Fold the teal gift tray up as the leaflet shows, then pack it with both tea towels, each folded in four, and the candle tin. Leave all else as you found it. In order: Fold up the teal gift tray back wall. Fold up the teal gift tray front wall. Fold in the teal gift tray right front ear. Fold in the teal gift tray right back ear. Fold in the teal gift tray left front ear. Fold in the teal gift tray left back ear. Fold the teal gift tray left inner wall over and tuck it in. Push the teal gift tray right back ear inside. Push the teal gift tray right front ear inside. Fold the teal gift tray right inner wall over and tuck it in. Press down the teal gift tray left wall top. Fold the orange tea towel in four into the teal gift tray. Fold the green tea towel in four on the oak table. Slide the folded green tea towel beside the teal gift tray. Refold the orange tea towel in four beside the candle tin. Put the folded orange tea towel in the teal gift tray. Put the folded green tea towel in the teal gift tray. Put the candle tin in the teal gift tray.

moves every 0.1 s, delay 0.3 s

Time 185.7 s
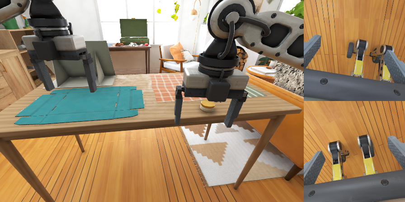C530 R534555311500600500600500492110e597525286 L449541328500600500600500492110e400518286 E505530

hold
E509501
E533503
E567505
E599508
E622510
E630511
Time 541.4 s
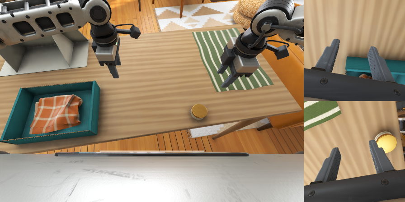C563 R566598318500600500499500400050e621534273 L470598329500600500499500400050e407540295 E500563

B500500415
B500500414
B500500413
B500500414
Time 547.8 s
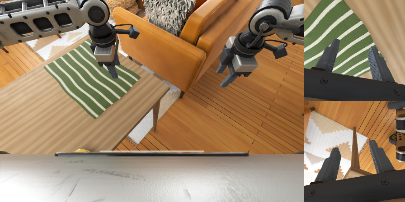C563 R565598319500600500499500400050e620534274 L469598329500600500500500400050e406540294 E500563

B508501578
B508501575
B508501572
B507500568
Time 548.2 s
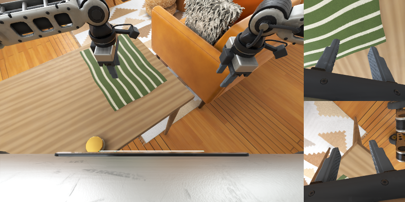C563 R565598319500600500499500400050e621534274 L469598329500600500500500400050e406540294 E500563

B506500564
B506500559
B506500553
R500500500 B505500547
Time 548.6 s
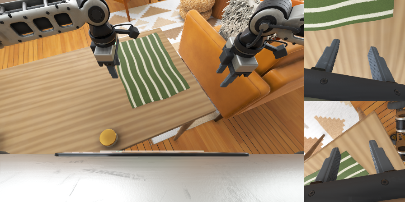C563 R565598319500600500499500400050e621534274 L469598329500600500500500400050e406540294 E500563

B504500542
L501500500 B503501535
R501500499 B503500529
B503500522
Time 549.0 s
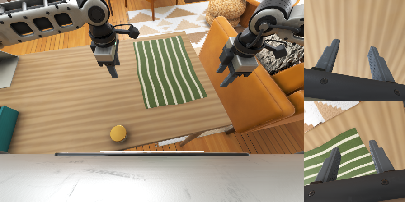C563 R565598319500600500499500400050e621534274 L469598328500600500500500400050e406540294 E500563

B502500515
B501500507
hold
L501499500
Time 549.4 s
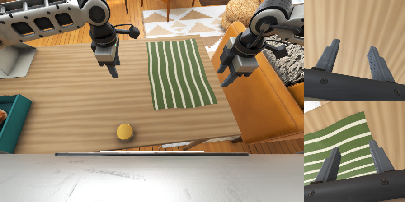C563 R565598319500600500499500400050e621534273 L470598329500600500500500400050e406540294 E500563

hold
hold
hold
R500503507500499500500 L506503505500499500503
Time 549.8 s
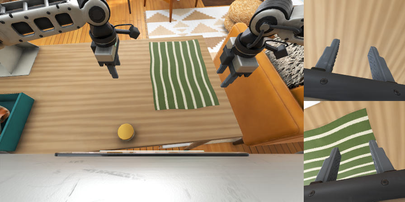C563 R565598319500600500499500400050e621534274 L470598329500600500500500400050e406540294 E500563

R500507516500499500503 L514507510
R499511526500498500500 L522511515500498500495
R499514533500497500494 L527513519500497500494
R499515536500497500500 L529514521500497500500
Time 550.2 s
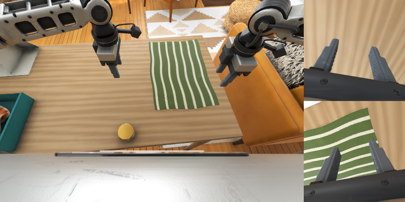C563 R565599321500600500500500400052e620534274 L472599330500600500501500400053e407541295 E500563

R499515537501497500500 L530515521500497500500
R499515537501496500500 L530515521501497500500
R499515536500496500500 L530514521501497500500
R498514536501497500500 L530514521501497500500
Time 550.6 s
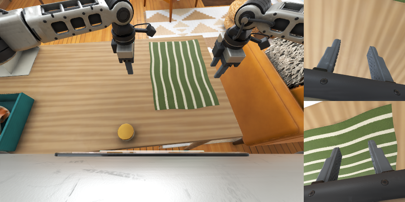C563 R565605335500600499504499400047e614537282 L483605338500600499505499400047e420544301 E500563

R498515536501497500503 L530515521500497500503
R499517533501497499500 L528516520500497499500
R500519529501497499496 L525519518501497499495
R500525519 L516526512
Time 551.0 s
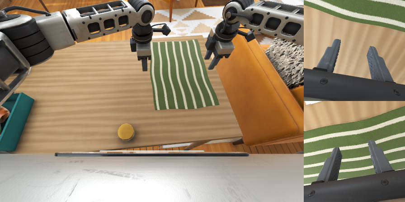C563 R564612351500600500509500400047e604541291 L496611347500600499509499400049e437547304 E500563

R500531509 L508531506
R500529503 L503529503
R500521501 L501522501
R500511500 L500511500
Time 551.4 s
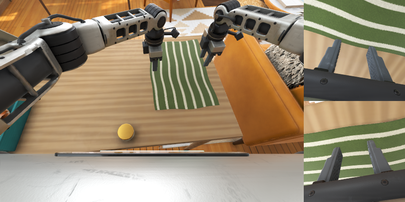C563 R564621361500600500513500401045e592545297 L505621354500600499513499401045e455550304 E500563

R501503500500500500500
L500500500
hold
hold
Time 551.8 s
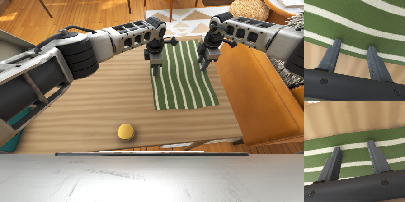C563 R564629362500600500513500401045e588550298 L506629354500600500513500401045e460554301 E500563

R500501500 L500502500
R500503500 L500503500
R500504500 L500503500
R500504500 L500503500
R500503500 L500504500
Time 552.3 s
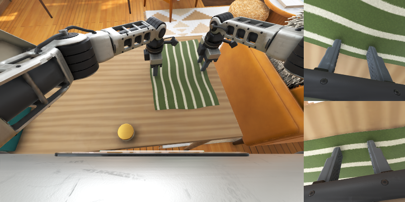C563 R564629362500600500513500401045e588550298 L506629354500600500513500401045e460554301 E500563

R500503500 L500504500
R500504500 L500504500
hold
hold
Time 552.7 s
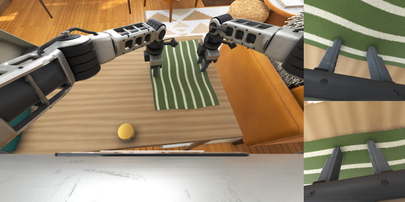C563 R564630362500600500513500401045e587551298 L506630354500600500513500401045e461555301 E500563

hold
L500503500
R500504500500500500494 L500503500500500500493
hold
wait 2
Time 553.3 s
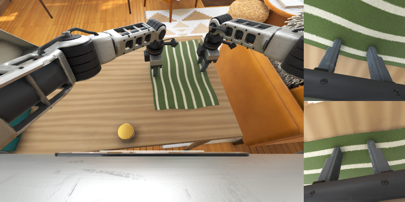C563 R564630362501600500513500401045e587551298 L506630354500600500513500401043e462555301 E500563

R500503500500500501495 L500504500499500500495
hold
R500504500500500500495 L500503500500500500495
hold
R500504500500500500494 L499504500500500500495
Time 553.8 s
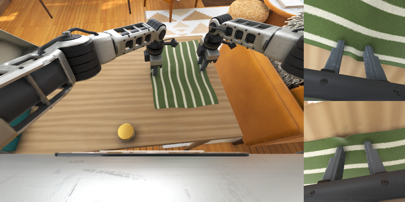C563 R564630362500600500513500401034e587551298 L506630354500600500512500401034e462554301 E500563

hold
R500503500500500500494 L499503500499499500494
hold
R500504500500500500495 L499504500500500500495
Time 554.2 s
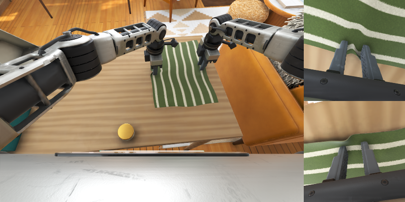C563 R564630362500600500512500401025e587551298 L506630354500600500512500401024e462555301 E500563

hold
R500504500500500501495 L499504500500500500495
hold
R501504500500500500497 L499504500500500500497
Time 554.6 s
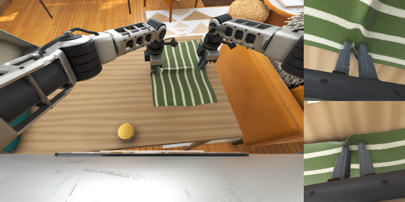C563 R564630362501600500512500401015e587551298 L506630354500600500513500401014e462554301 E500563

hold
R501503500500500500495
hold
R500504500
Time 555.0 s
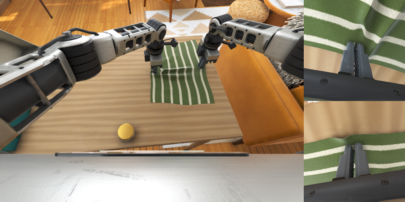C563 R564630362500600500512500401005e587551298 L506630355501600500513500401004e462555301 E500563

L499503500
hold
L499504500
hold
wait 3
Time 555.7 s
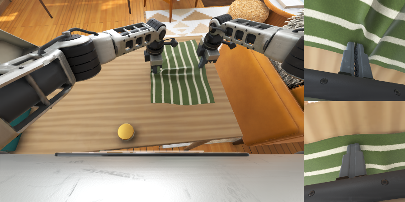C563 R564630362500600500512500401000e587551298 L506630355501600500512500401003e462555301 E500563

hold
hold
hold
R501503500
hold
R501504500 L499503500
hold
hold
L499504500
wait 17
L499503500
hold
L499504500
hold
R501503500
hold
R501504500
hold
hold
hold
hold
hold
hold
hold
hold
hold
hold
hold
R500499499499499500500
R500495499499499500530
R498494499
R497495499500500500540
R498498499500500500540
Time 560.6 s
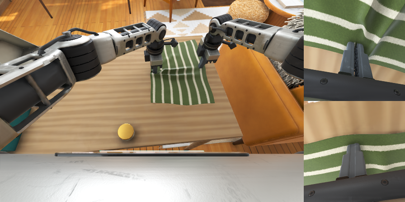C563 R564630362500600500513500401000e587551298 L506630355501600500512500401003e462555301 E500563

R499501500500500500540
R500502500500500500540
R500501500500500500539
hold
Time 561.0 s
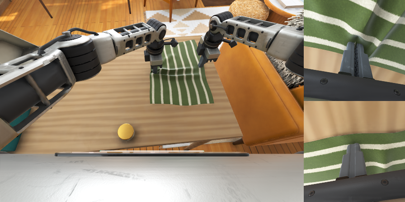C563 R563628361500600500513500401000e588550298 L506630354501600500513500401003e462555301 E500563

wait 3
R500501501
R500503501
R500504500
R500505500
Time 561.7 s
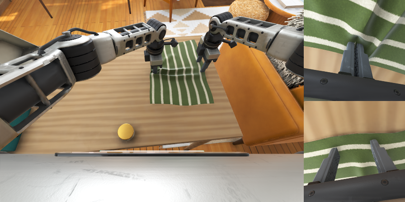C563 R563628361500600500513500401055e588550298 L506630354500600500513500401003e462555301 E500563

R500505500
R500504500
R500504501
R500505501
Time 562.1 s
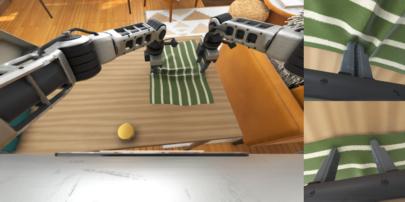C563 R563630361500600500513500401055e588550298 L506630354500600500512500401003e462555301 E500563

R500505500
hold
hold
hold
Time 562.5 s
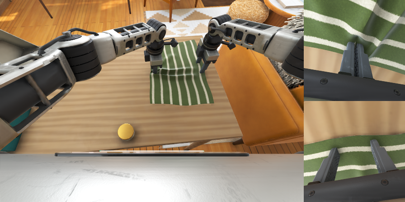C563 R563630361500600500513500401055e587551298 L506630355501600501512500401003e462555301 E500563

R500504500499500500494
hold
hold
R500504500500500500500
R500505500500500500494
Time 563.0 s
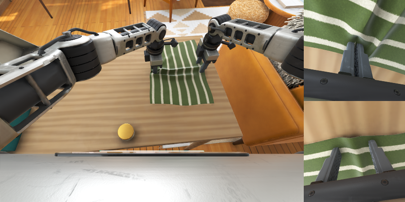C563 R563630361500600500513500401049e587551298 L506630355501600501512500401003e462555301 E500563

hold
R500504499
hold
R500505499499500500495
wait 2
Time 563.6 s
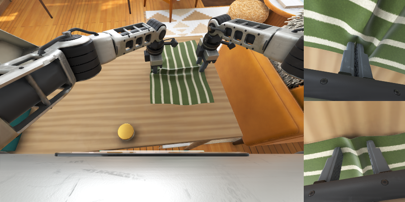C563 R563630361500600500513500401043e587551298 L506630355501600500512500401003e462555301 E500563

R500504499
R500504499500500500494
hold
hold
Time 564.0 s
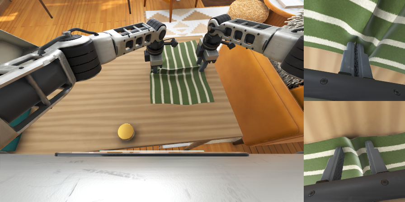C563 R563630361500600500513500401038e587551298 L506630355501600500512500401003e462555301 E500563

R500505500
R500505500499500500494
hold
hold
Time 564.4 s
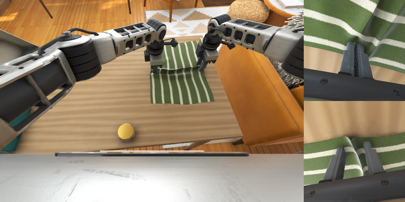C563 R563630361501600500513500401032e587551298 L506630355501600500512500401003e462555301 E500563

R501504499
R501504499500500500495
hold
R501505499
hold
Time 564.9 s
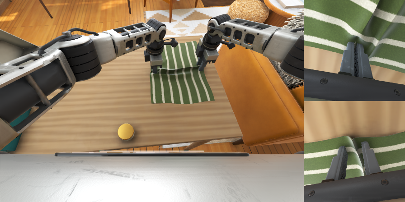C563 R563630361501600500513500401026e587551298 L506630355501600500512500401003e462555301 E500563

R500505499499500500494
hold
hold
hold
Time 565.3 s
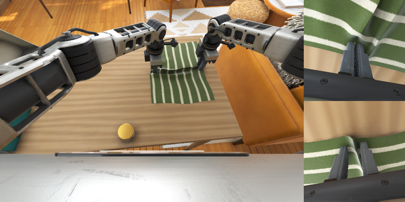C563 R563630361501600500513500401016e587551298 L506630355501600500512500401003e462555301 E500563

R501504499500501500494
hold
R501505500
hold
R500505499499500500496
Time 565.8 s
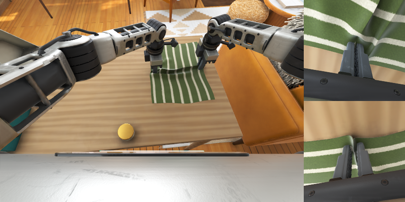C563 R563630361501600500513500401011e587551298 L506630355501600500512500401003e462555301 E500563

hold
R500504500500500500503
hold
R501505499500500501495
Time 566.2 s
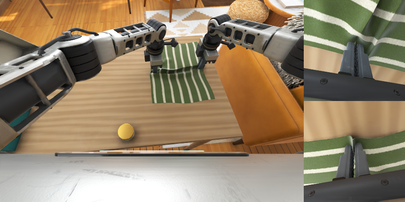C563 R563630361501600500513500401005e587551298 L506630355501600501512500401003e462555301 E500563

hold
R500504500499500500500
hold
R500505500
